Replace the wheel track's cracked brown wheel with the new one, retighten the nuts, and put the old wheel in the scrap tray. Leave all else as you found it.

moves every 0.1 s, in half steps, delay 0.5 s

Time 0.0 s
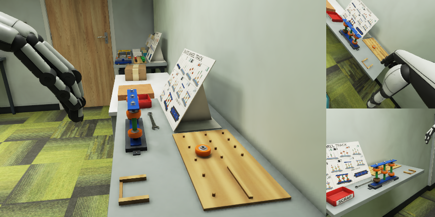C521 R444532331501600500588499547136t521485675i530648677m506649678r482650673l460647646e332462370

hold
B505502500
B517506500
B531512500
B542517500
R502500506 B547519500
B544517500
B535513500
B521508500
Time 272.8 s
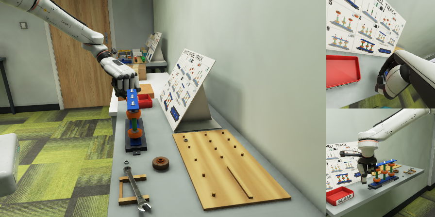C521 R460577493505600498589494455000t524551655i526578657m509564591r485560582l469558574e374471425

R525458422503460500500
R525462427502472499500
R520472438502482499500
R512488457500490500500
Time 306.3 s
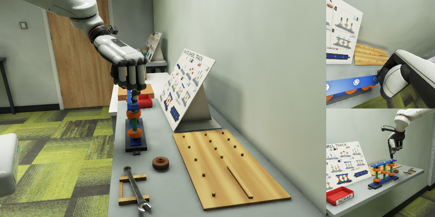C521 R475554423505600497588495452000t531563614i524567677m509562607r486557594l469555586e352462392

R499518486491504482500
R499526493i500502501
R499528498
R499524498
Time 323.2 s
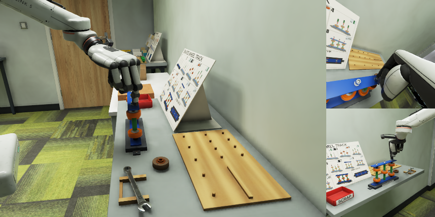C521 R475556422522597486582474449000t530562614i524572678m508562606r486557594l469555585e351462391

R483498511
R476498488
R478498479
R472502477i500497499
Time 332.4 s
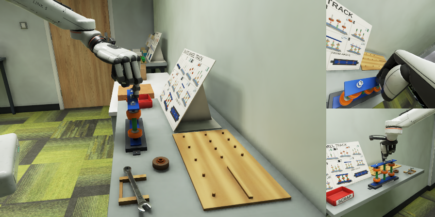C521 R473557442523596486582473449000t530562614i524573678m508562606r486557594l469555585e360463399

R504498538
R483500511
R477498487
R479498476
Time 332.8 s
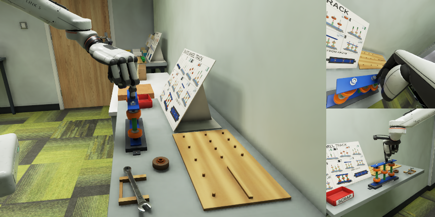C521 R474557438522597486582474449000t530562614i525566676m508562606r486557594l469555585e360462398

R468500472i499503501
R466500479
R495498481i500498499
R529498482i500498499
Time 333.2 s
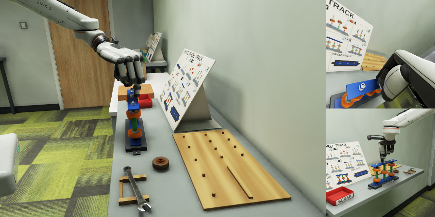C521 R475557444522596486582474449000t530562614i525565676m508562606r486557594l469555585e362463401

R539500510
R530500542
R506500536i500502501
R482498509
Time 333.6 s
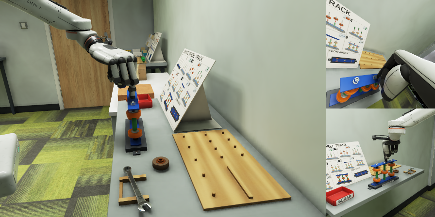C521 R470557440523596486582474449000t530562614i524570678m508562606r486557594l469555585e357462396

R476496488
R477498477i499502501
R472502474
R470500478i500495498
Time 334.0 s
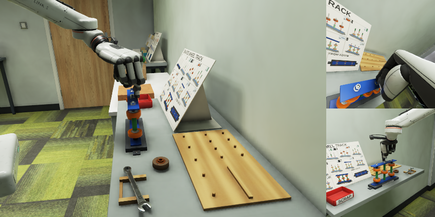C521 R477557443522597486582474449000t530562614i525565676m508562606r486557594l469555585e362463401

R497498480i500496499
R529498482
R540500509i500498500
R529500541i500498500
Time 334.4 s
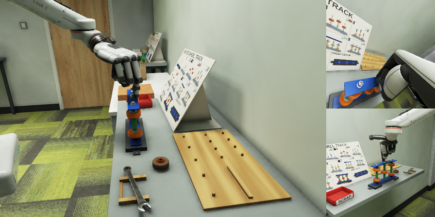C521 R473557442522596486582474449000t530562614i524573678m508562606r486557594l469555585e359462398

R504498538
R483498511
R476498488i500499500
R479498476i499504501
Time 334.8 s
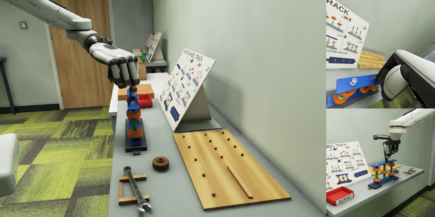C521 R473557438522597486582474449000t530562614i524570677m508562606r486557594l469555585e358462397

R473500475
R471500479i501494498
R497500480i501496499
R526500477i500498500
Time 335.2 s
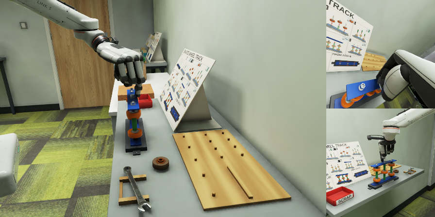C521 R475557444522597486582474449000t530562614i524568676m508562606r486557594l469555585e362463401

R528500483
hold
hold
hold
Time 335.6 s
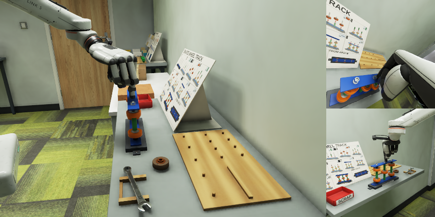C521 R470557440523596486582474449000t530562614i524569677m508562606r486557594l469555585e357462396

R511498527i500499500
R521500550
R505500539i500501500
R483500511
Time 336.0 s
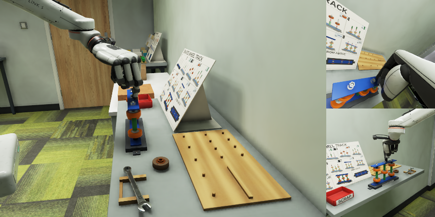C521 R475557437522597486582474449000t530562614i525567676m508562606r486557594l469555585e358462397

R476496488
R479498476
R471502472
R467502477
